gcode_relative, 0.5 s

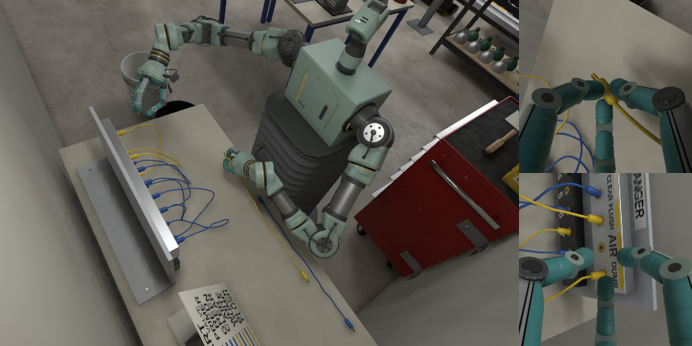R 591 -245 279, 63 56 -54, 78 -46 43, 26, tips 0 -21 146, 18 11 147, -18 11 147. L 351 -74 84, -1 -78 -63, -86 33 -39, 10, tips 0 13 146, 9 -5 144, -13 -9 147. Base. Camera 786 430 1018, -44 -35 -83, -81 55 20

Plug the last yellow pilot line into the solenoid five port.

T1 G91 G1 X0.0 Y0.0 Z0.0 A0.0 B0.0 C0.0 S26.6
T2 G91 G1 X57.7 Y-11.2 Z40.5 A0.6 B-1.6 C19.2 S0.0
